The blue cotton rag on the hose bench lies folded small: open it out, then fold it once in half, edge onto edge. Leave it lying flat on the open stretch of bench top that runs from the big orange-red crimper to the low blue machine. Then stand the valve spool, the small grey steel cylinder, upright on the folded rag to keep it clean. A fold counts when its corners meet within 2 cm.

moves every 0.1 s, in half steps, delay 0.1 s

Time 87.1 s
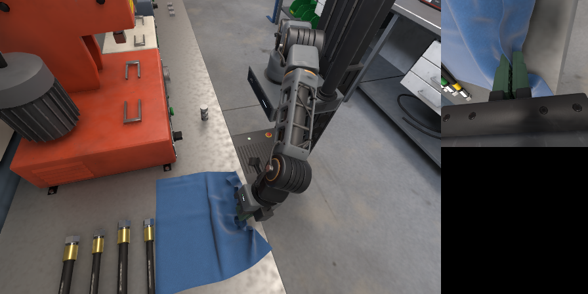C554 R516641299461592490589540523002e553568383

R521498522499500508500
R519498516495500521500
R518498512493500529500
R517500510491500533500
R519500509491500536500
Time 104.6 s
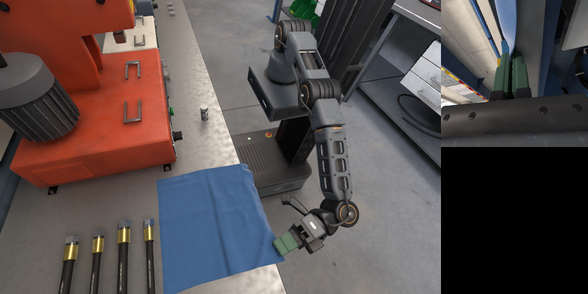C554 R536646276412512454511599505002e575605376

R500488500492502471500
R498484501490502465500
R498486501490502465500
R497488500490500465500
R497490500493500466500
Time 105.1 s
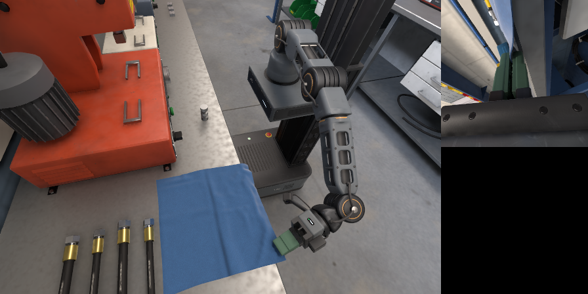C554 R536643276417531454536593498002e573590376

R494492499497498465500
R496496498500494466500
R494496499502494464500
R496496501502494464500
R496498501502494464500
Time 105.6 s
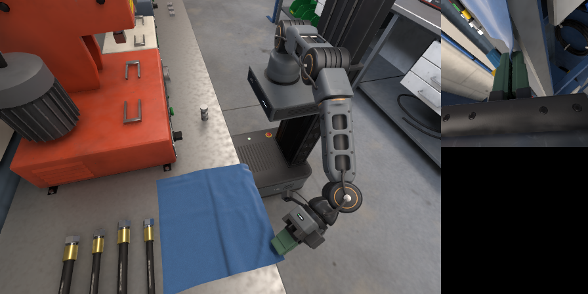C554 R535641276432555451564577498002e568578378

R494498502500494466500
R493496500500492466500
R493498500502492464500
R491500501505492465500
R488498501506492467500
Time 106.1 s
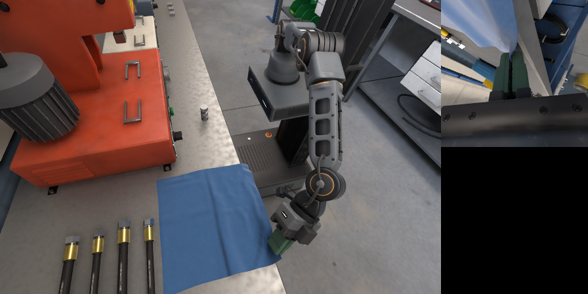C554 R533641276453572449583555502002e563573380

R484498502506490467500
R483500500507488465500
R483502500509488467500
R484502502507488468500
R481500501504492475500
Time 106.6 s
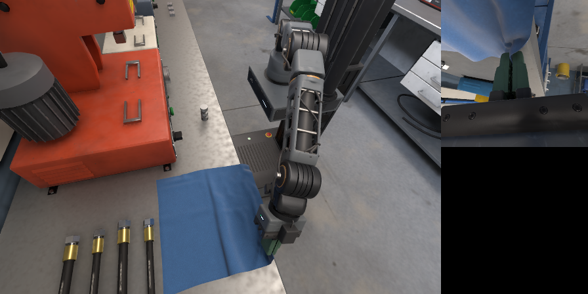C554 R529641276482585451595527513002e554575380

R478498501502494482500
R476502500500498493500
R471502501498502501500
R471502501499504506500
R470500502497504507500
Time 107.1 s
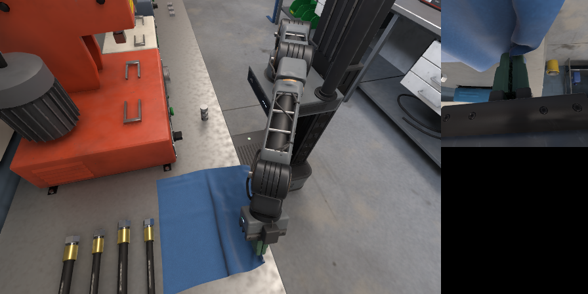C554 R522641276494587452597516516002e548581380

R470502502497504507500
R470504502497502507500
R471508501498502504500
R473508500498504504500
R483504500
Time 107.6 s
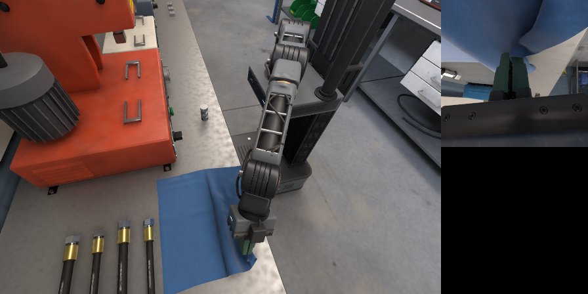C554 R515642276488586450597521513002e546583380

hold
hold
hold
R493488500497502507500
R483476500496504512500
R476478500498506514500
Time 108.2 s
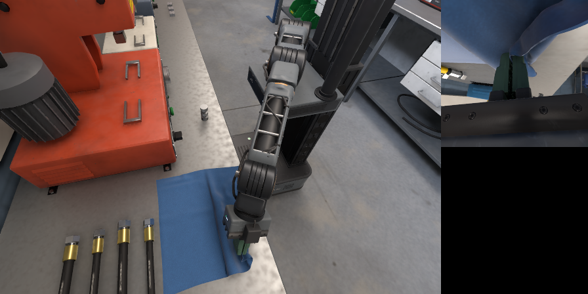C554 R512642276485585450596524511002e545583380

R470490499496508515500
R466500500495508513500
R468502500496508512500
R478502501499506508500
hold
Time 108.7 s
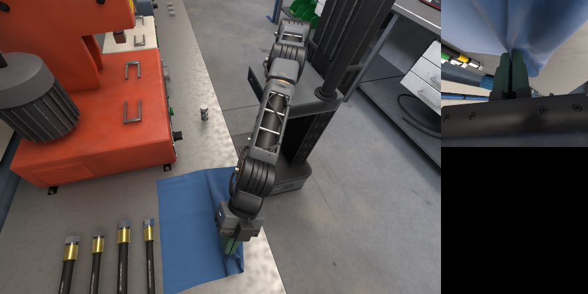C554 R504639276471581448593536504002e545582381

hold
hold
R502500506500498497500
R504500512501496494500
R503500515501496492500
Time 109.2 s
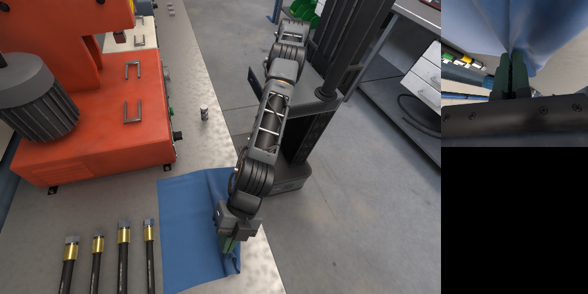C554 R503639277471581448593536504002e545582381

R502502513501496492500
R501502509
hold
hold
hold
hold
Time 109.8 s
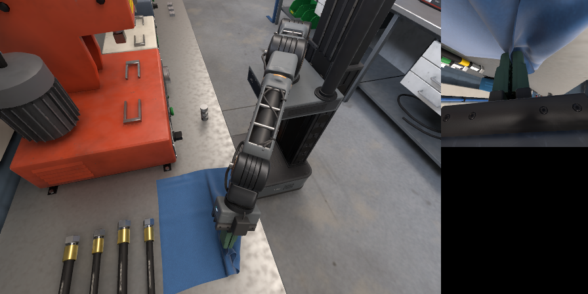C554 R504639279476582448595532507002e544577382

R500500500500500500522
hold
hold
hold
hold
hold
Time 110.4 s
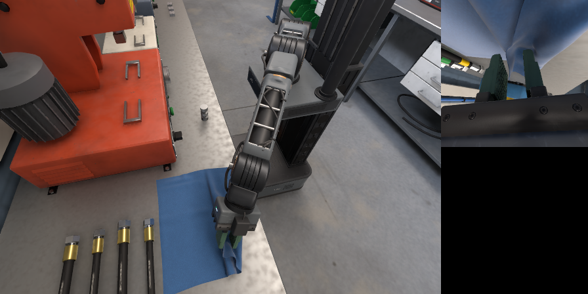C554 R504640279476582448595532507024e544578382

hold
R497498500
hold
R496500501
R496498501
R490492500
R487484499
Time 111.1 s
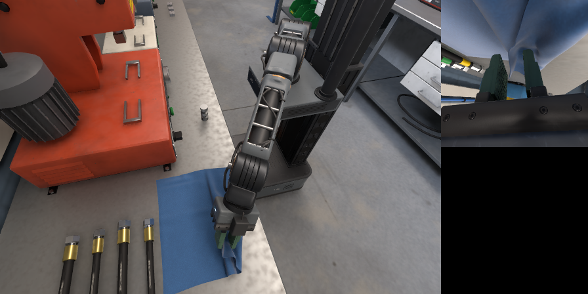C554 R503639279476582448595532507024e543578382

R488468501
R495454503499504498506
R505450507496518488500
R512458511492536474508
R519474516486558459500
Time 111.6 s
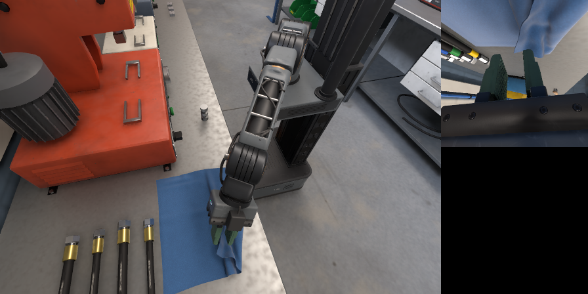C554 R501630280476582449596528501024e543575383

R525488522481574445512
R528494522479582439500
R528494522479584439505
R527494520480586441500
R527494520480586441504
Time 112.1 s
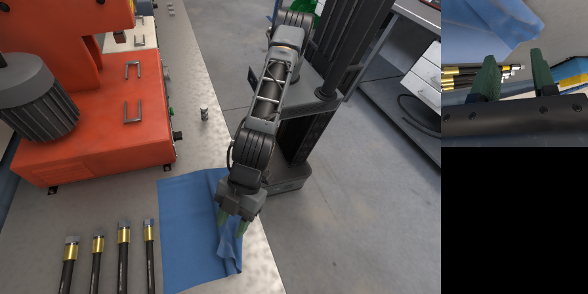C554 R508626285482584449576478439041e545563388

R528496522479584439500
R528498522481584438500
R528502522485584437500
R528506522490584436500
R529508524491584435500
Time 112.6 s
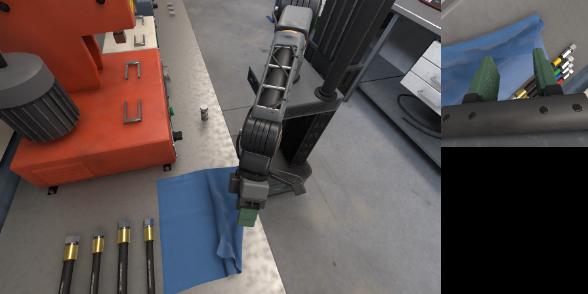C554 R515625291488583446489445417045e548554392

R529506524490584434500
R529508524491582435500
R527508525491584435500
R529508524491584435500
R528506522492576440500
